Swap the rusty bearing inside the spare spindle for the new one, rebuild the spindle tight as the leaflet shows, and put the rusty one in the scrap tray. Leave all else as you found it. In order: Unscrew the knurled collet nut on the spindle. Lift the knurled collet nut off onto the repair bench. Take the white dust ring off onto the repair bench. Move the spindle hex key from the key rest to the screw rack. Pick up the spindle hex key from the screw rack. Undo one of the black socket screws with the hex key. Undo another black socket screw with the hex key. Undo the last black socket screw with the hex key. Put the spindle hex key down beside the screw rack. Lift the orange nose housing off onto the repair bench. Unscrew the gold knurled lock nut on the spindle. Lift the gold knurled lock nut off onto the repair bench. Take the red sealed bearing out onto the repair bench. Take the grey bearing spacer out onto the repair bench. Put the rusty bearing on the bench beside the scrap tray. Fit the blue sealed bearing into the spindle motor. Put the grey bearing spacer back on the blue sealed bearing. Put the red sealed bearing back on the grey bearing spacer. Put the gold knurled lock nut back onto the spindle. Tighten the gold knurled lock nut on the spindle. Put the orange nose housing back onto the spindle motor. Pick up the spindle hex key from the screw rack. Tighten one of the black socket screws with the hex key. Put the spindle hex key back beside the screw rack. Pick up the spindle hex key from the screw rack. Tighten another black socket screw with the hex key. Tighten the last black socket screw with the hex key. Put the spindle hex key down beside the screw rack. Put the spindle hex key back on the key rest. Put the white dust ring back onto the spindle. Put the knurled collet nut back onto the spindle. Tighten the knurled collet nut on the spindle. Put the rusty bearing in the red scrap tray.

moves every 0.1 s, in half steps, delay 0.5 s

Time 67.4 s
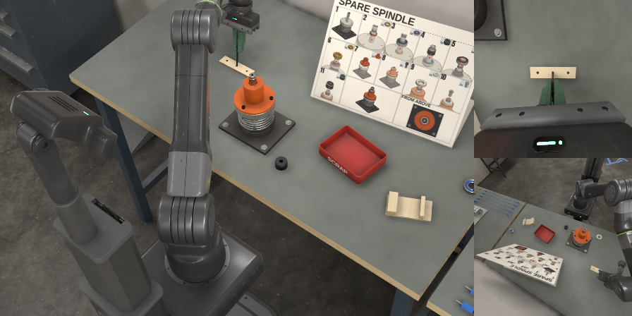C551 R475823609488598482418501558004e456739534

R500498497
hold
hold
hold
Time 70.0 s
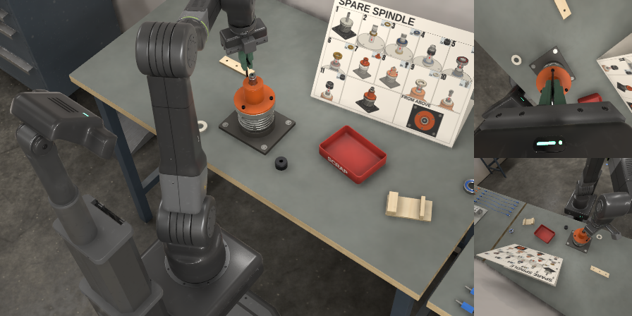C551 R483789554500600501594500535004e451697474

hold
hold
R499500498
hold
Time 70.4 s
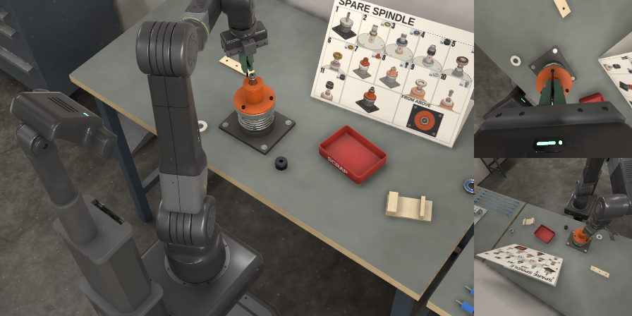C551 R483790554500600501594500534004e451697474

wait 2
R502506499
R502512499500492500500
R503510500500454500500
R503504500500412500500
R504502502500392500500
R503500503500386500500
R503500503500386500500
R501500504500386500500
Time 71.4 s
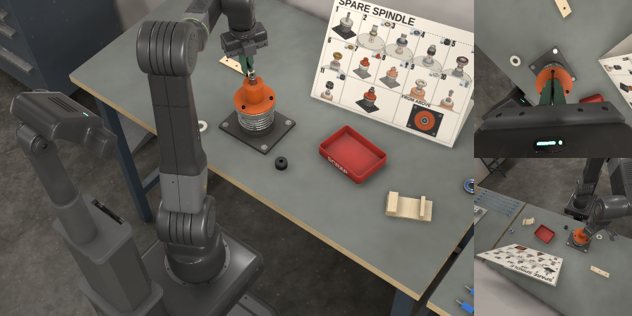C551 R483792554500600501593500536004e451697475

R500500503500386500500
R498500504500386500500
R497500503500388500500
R497500503500388500500
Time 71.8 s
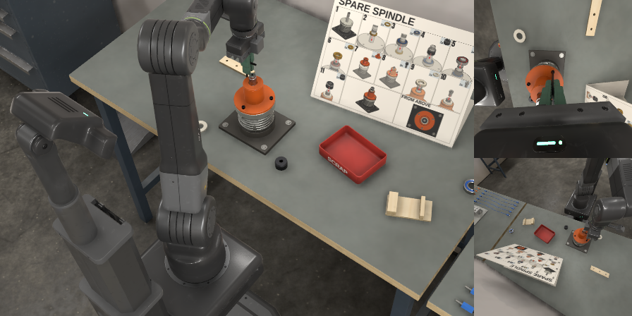C551 R484792555500600501555500584004e452697476

R496500501500386500500
R496500501500386500500
R494500500500388500500
R496500498500388500500
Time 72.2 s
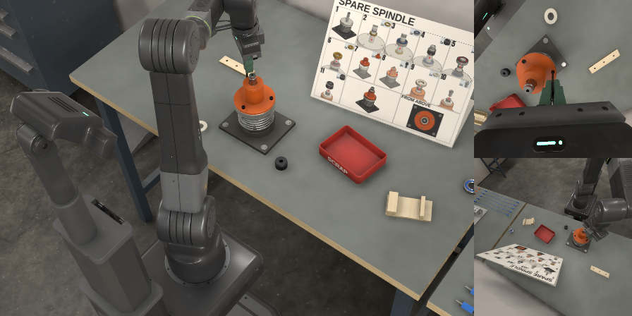C551 R484792556499600500463500593004e452698477

R495500497500386500500
R495500497500386500500
R496500495498386501500
R498500494498386501500
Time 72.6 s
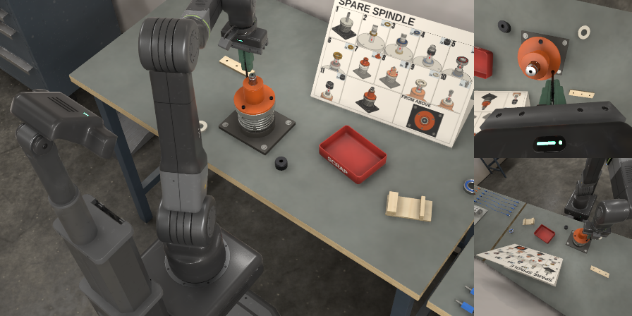C551 R483792557500600499406500534004e452698477

R496500493500388500500
R498500491500388500500
R499500493500386500500
R501500492498386501500
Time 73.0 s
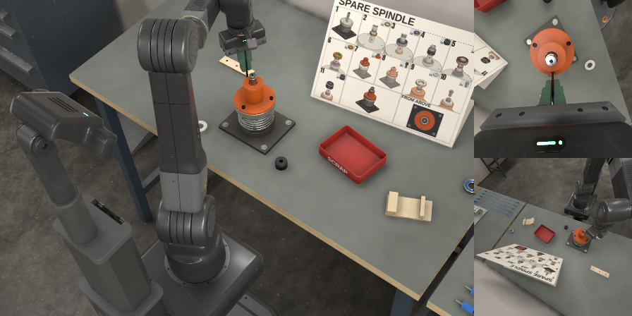C551 R482792557501600500412500453004e451698477

R502500493500388500500
R502500493500388500500
R503500495500386500500
R503500495499394498500
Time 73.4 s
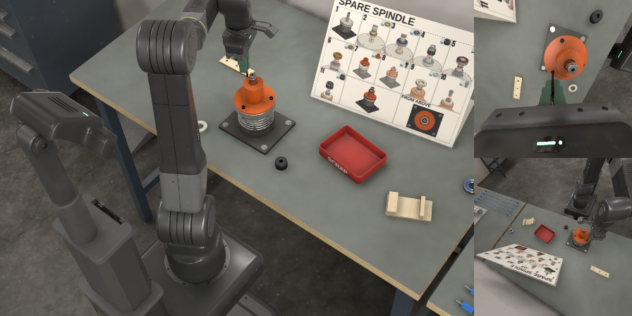C551 R481792556501600500467500406004e451698476

R502500496500434500500
R500500497500476500500
hold
hold
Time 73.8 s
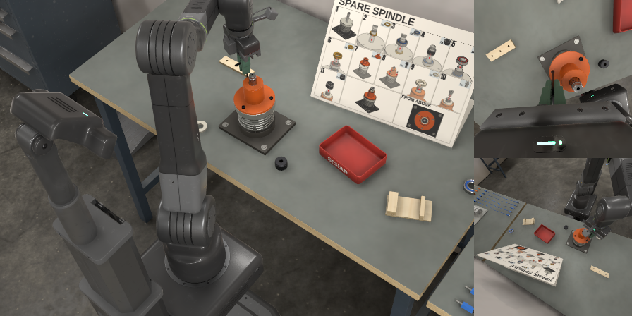C551 R482792555500600501557500418004e451697475

R502492499
R502486499498508501500
R499486498500548500500
R496494501500592500500
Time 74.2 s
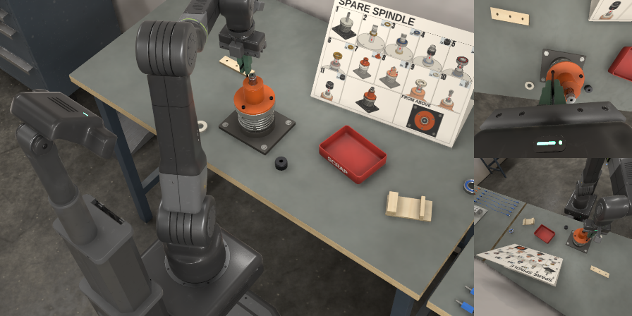C551 R482792554500600501590500456004e451697474

R497498503500614500500
R497500503500618500500
R498500504500618500500
R500498503500618500500
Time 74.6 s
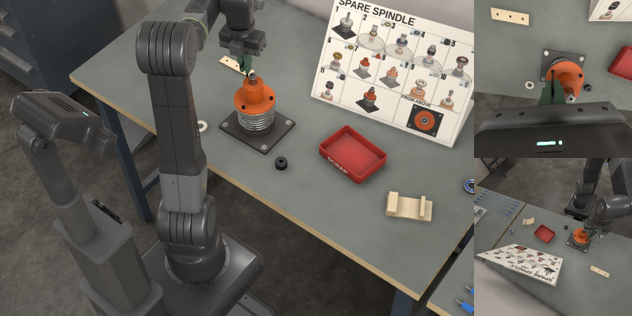C551 R482791554500600500590500456004e451697474

R501498504500618500500
R503500503500618500500
R503500503499618498500
R504500502500620500500
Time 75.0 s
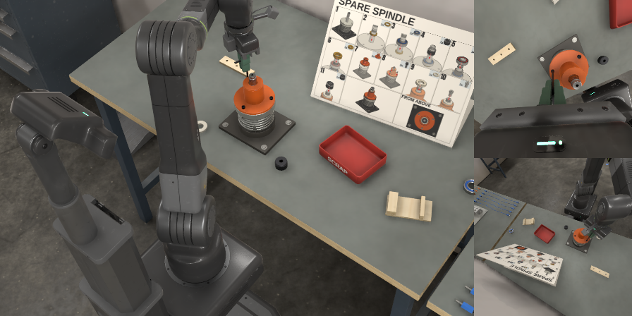C551 R481790555500600500532500405004e451697475

R503498500500620500500
R504498499500618500500
R506498498500618500500
R506500498500618500500
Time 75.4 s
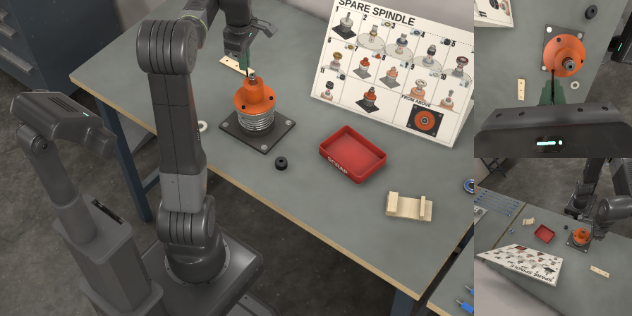C551 R481790556500600500457500410004e451698476

R505498496500618500500
R505498496500618500500
R505498493500620500500
R502500493500620500500
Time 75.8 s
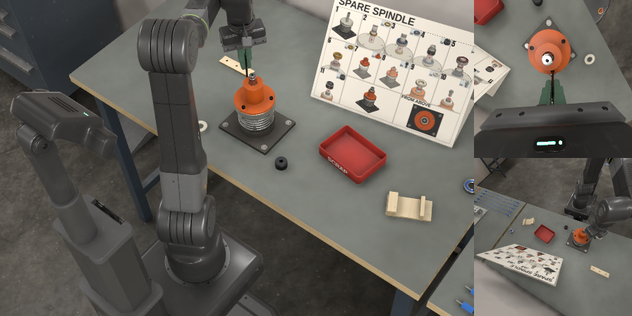C551 R482790557500600499401500487004e451698477

R501498492502618499500
R499498493502618499500
R499500493500618500500
R498500494500618500500
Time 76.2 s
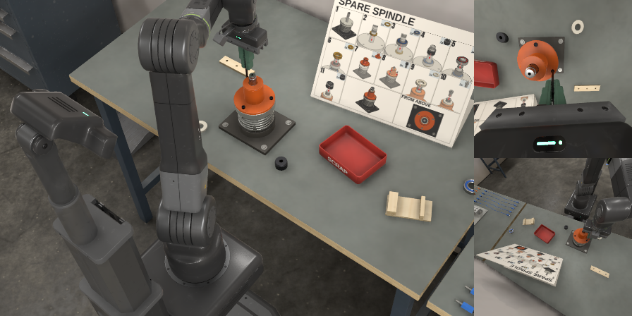C551 R483790557499600499419500559004e452698477

R498498494500618500500
R498498494500610500500
R499498496500570500500
R499498498502526499500
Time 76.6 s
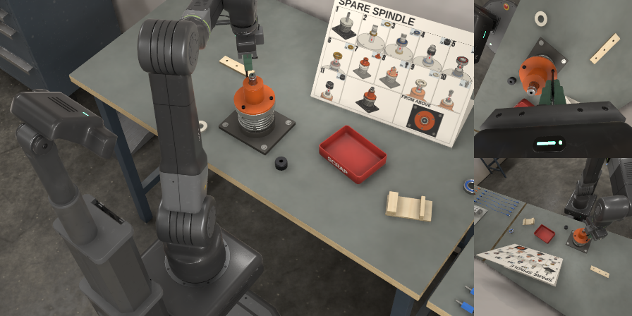C551 R484790555500600500506500600004e452697475

hold
R500500497500500500500
R500500497
hold
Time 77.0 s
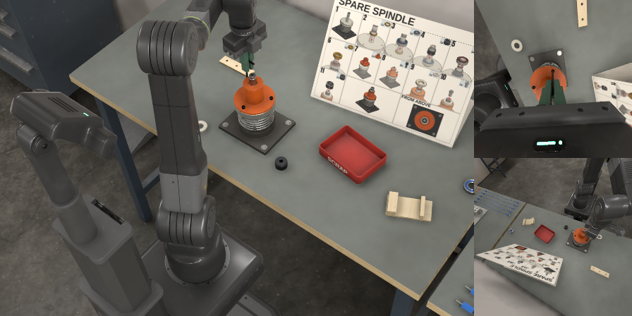C551 R483790555500600500573500568004e451697475

R499502498
R500510497
R502512499501474502500
R503506500501428502500
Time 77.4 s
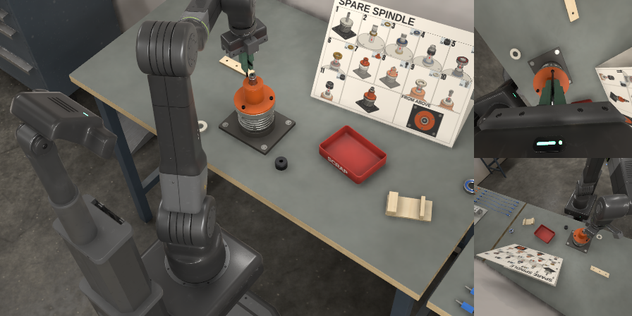C551 R483790554500600501586499551004e451697474

R503500503500394500500
R503500503500384500500
R500500503500382500500
R500500503500382500500
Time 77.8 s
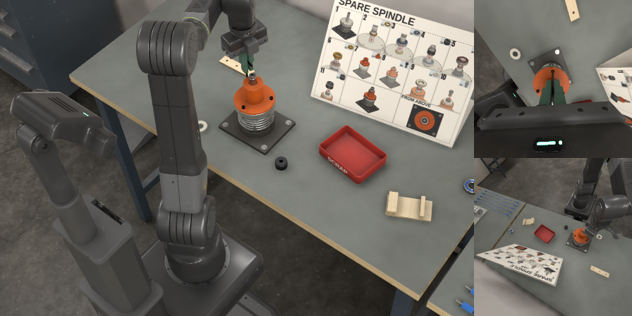C551 R483791554500600500586500551004e451697475

R500500503500382500500
R497500503500382500500
R497500503500380500500
R496500501500380500500
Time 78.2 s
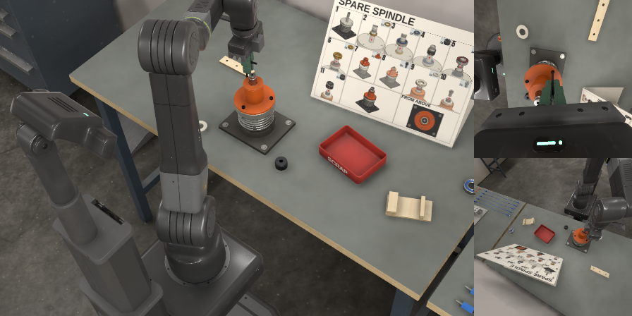C551 R484792555499600500535500594004e452698476

R496500501498382501500
R494500500500382500500
R495500497500382500500
R495500497500382500500
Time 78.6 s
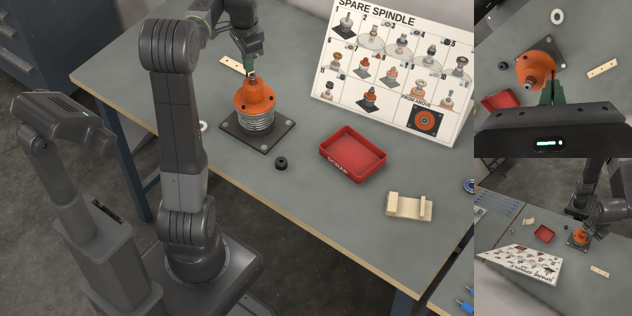C551 R484792556500600500450500587004e452698477

R496500495500382500500
R496500495500382500500
R498500494500380500500
R498500494499380498500
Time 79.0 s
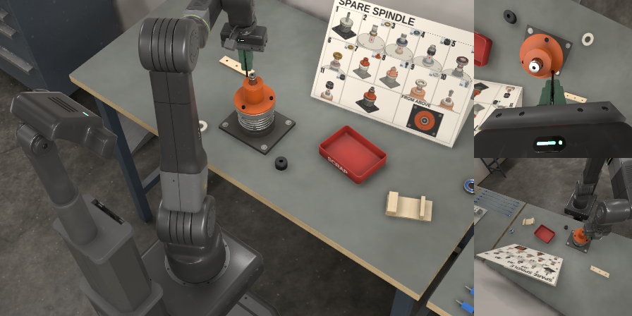C551 R483792557500600499404500527004e452698477

R499500493499382498500
R499500493500382500500
R501500492500382500500
R502500493500382500500
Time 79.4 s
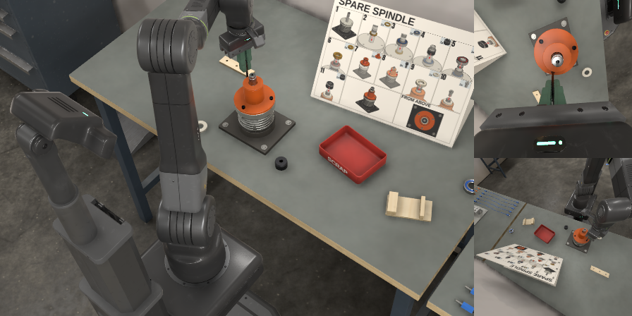C551 R482792556500600500425500434004e451698476

R503500495500382500500
R503500495500380500500
R503500495500408500500
R502500496500454500500
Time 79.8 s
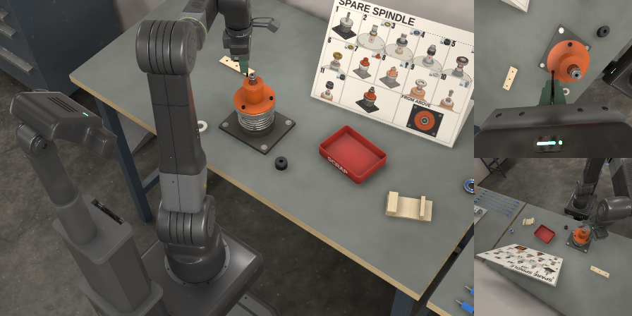C551 R481792555501600500503500400004e451697475

hold
hold
hold
R499492498
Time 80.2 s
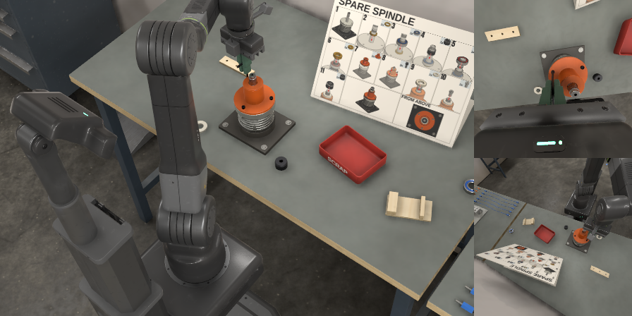C551 R482792554500600501579500439004e451697474

R499486498500508500500
R497486500500550500500
R497494500500594500500
R497500503500614500500
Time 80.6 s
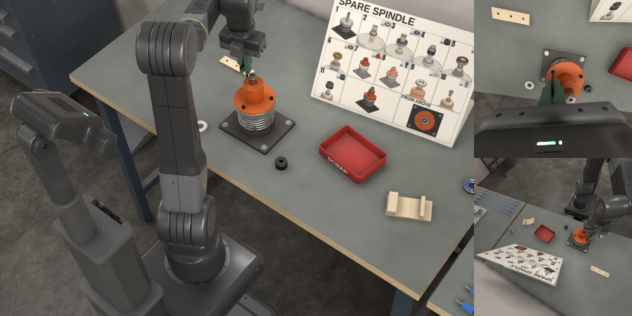C551 R482792554500600501590500457004e451697474

R498500504500616500500
R500498503500618500500
R500498503500618500500
R500498503500618500500
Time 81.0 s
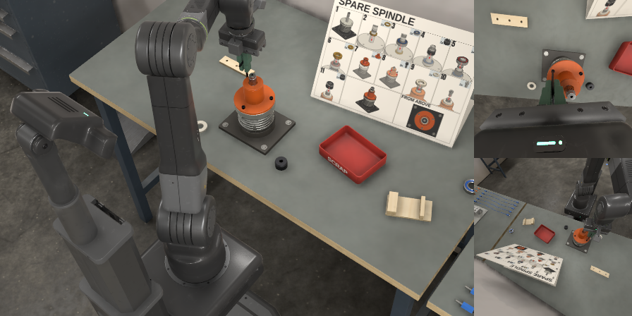C551 R482790554500600501587500450004e451697474

R501500504500618500500
R503500503500618500500
R504500502500620500500
R506498500500620500500
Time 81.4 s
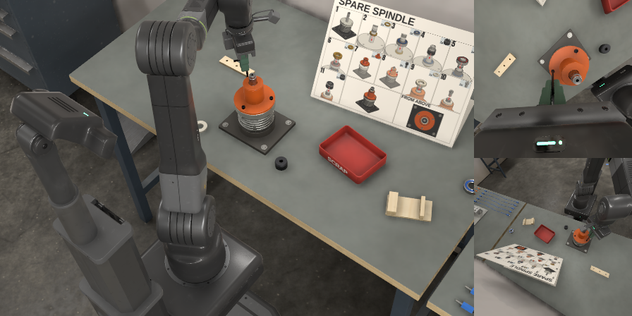C551 R481790555501600500511500401004e451697474

R506498500500618500500
R506498498500618500500
R505500496500618500500
R505498496500618500500
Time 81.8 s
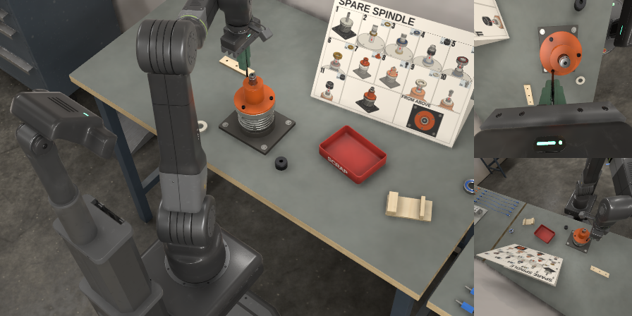C551 R482790556501600500430500428004e451698476

R505498496500618500500
R503498495500620500500
R502500493500620500500
R501498492502618499500
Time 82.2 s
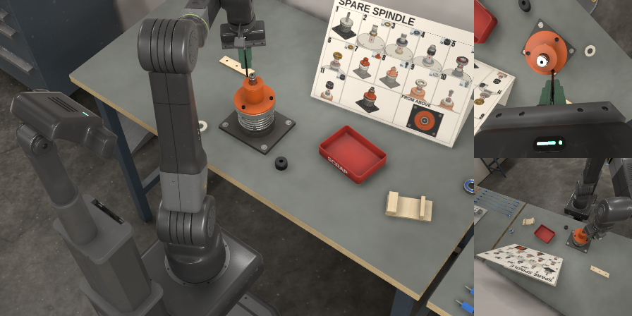C551 R483790557500600499400500509004e451698477

R501498492502618499500
R499498493500618500500
R498500494500618500500
R498500494500618500500
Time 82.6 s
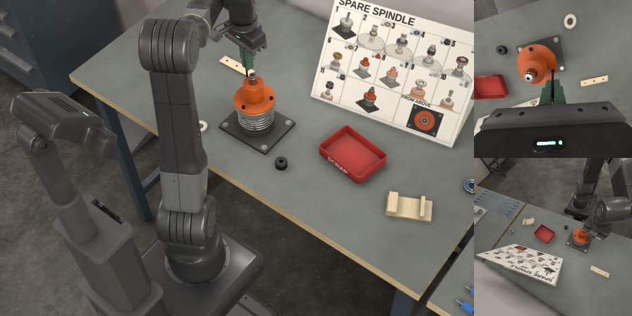C551 R484790556499600499444501583004e452698477

R498498494502610499500
R497498497502570499500
R497498497500526500500
hold
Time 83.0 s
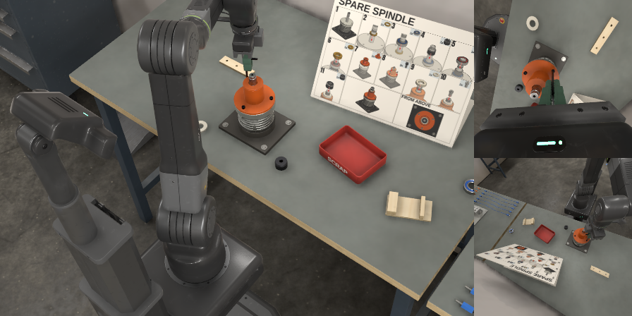C551 R484790555499600500528500596004e452697475

hold
R502508499
R502514499503492500500
R503510500501452502500
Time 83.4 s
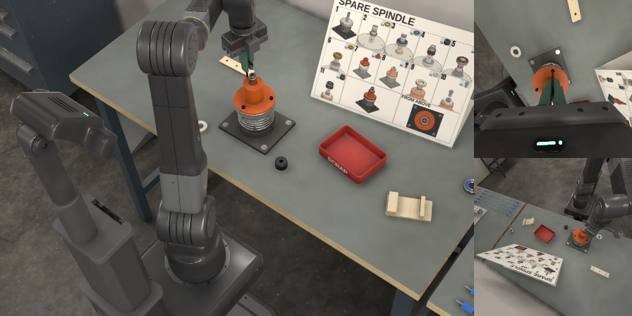C551 R483790554500600500585500553004e451697474

R503502500500408500500
R503500503500386500500
R503500503500382500500
R501500504500382500500
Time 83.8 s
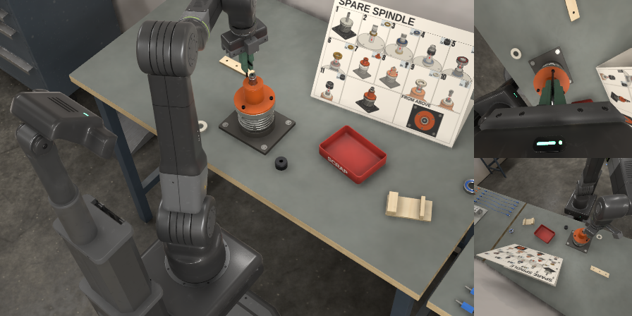C551 R483790554500600500586500551004e451697475

R500500503500382500500
R497500503500380500500
R497500503500380500500
R496500501500382500500
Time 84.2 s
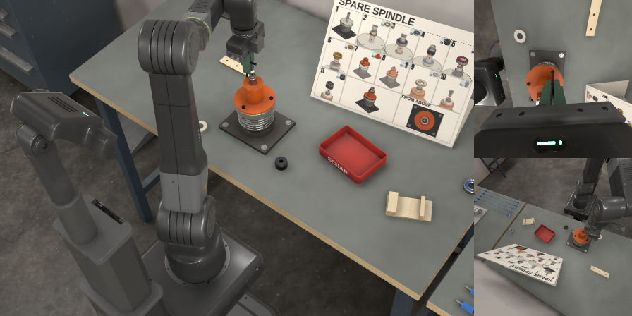C551 R484792555499600501555500584004e452697476

R496500501500382500500
R496500498500382500500
R496500498498382501500
R496500498498382501500
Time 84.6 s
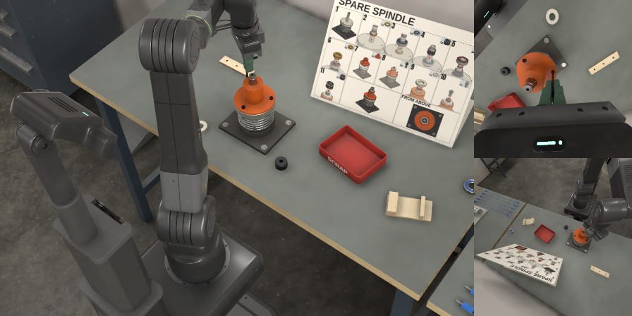C551 R484792556499600500470500595004e452698477

R495500497500382500500
R496500495500382500500
R498500494500380500500
R498500494499380498500
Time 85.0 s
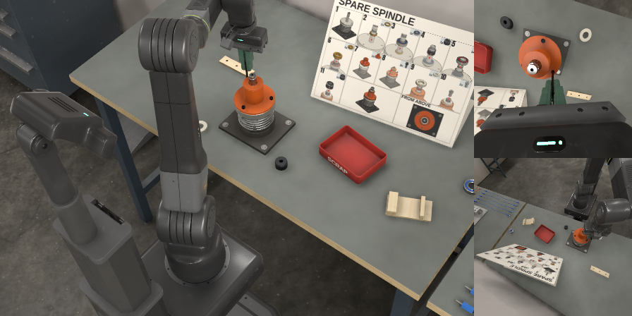C551 R483792557500600499404500527004e452698477

R499500493499382498500
R499500493500382500500
R501500492500382500500
R502500493500382500500
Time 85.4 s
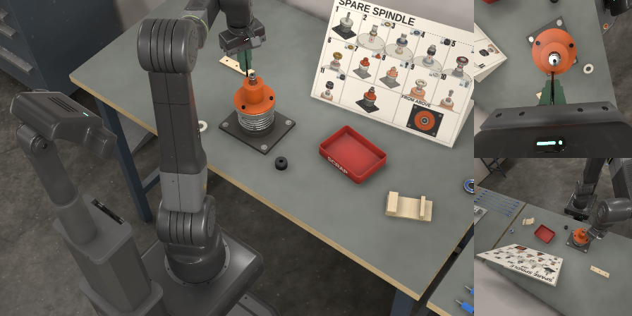C551 R482792557500600499418500443004e451698477

R502500493500382500500
R505500493500382500500
R503500495502388499500
R503500497502430499500
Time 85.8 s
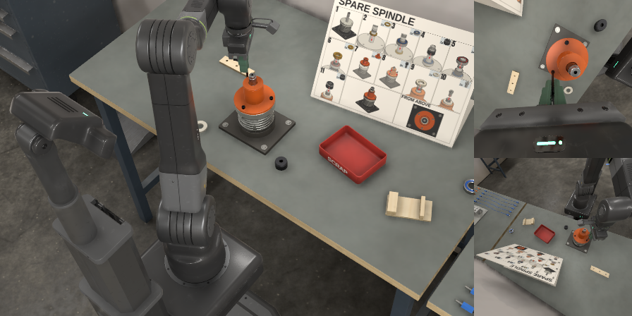C551 R481791556501600500492500400004e451697476

R502500499500474500500
hold
hold
R502492499
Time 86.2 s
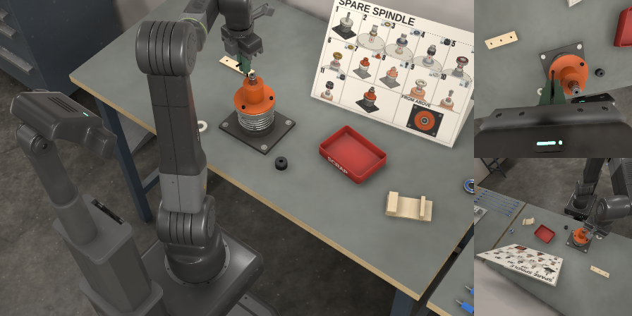C551 R482791554500600501572500430004e451697474

R502486499502508499500
R500486500502550499500
R496494501500594500500
R496500501500614500500
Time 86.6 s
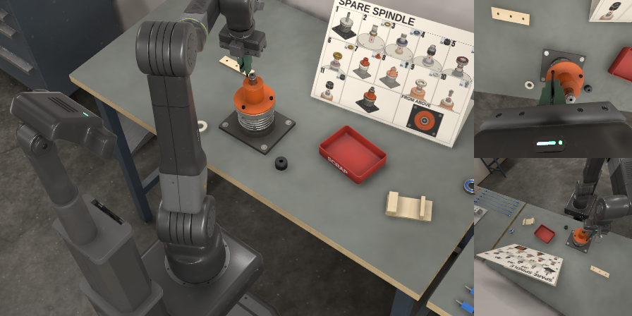C551 R482791554500600501590500456004e451697474

R497500503500616500500
R500498503500618500500
R500498503500618500500
R500500503500618500500
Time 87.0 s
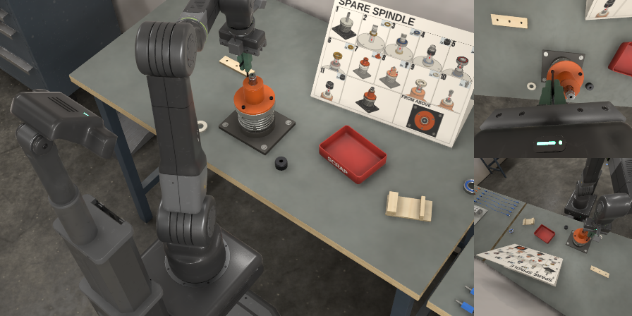C551 R482790554501600501582500443004e451697473

R501500504500618500500
R503498503500618500500
R504498502500620500500
R504500499500620500500
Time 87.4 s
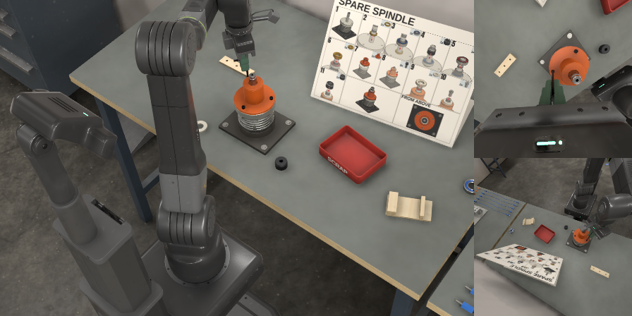C551 R482790555501600500511500401004e451697474

R504500499500618500500
R506498498500618500500
R506498498500618500500
R505498496500618500500
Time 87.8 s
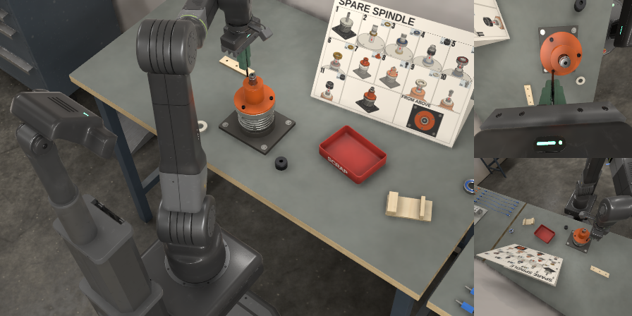C551 R482790556501600499430500428004e451698476

R503498495500618500500
R503498495502620499500
R503500495502620499500
R502500493501618502500
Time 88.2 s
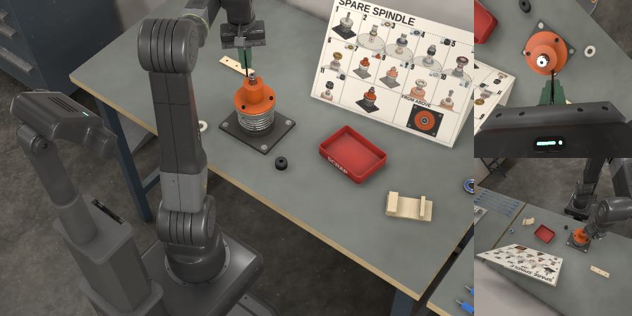C551 R483790557500600498400500509004e451698477

R501498492501618502500
R499498493500618500500
R498500494500618500500
R498500494500618500500
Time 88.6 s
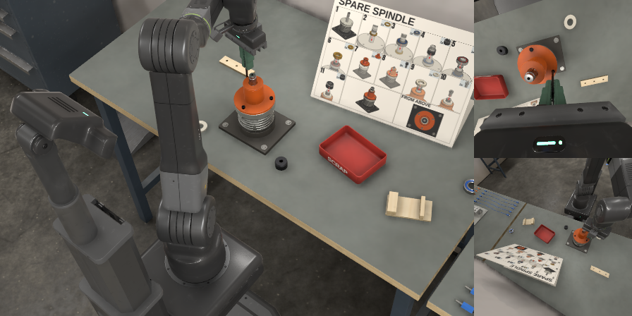C551 R484790556499600499444501583004e452698477

R498498494500610500500
R496498495500570500500
hold
R499498498500504500500
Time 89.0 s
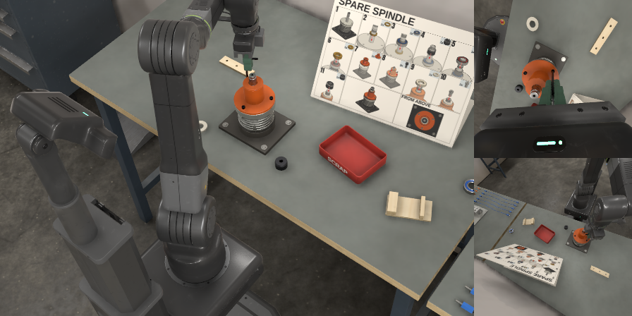C551 R484790555498600500528500596004e452697475

hold
hold
R502506499500500497500
R502514499500492497500
